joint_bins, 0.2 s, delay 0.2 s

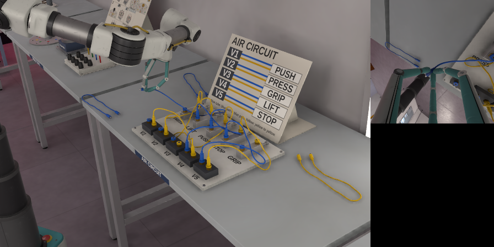R joints 26 70 -33 78 -82 89 -56, 431 -414 120, -12 42 -90, -61 -74 -27, 5, tips 0 -12 198, 5 6 197, -4 5 197. Torso joints 519. Base. Camera -1042 -1351 902, 78 41 -48, 43 -90 -7

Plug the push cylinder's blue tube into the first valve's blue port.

131 129 127 130 125 136 103 18 128 128 128 128 128 128 128 128 128 128 128 128 128
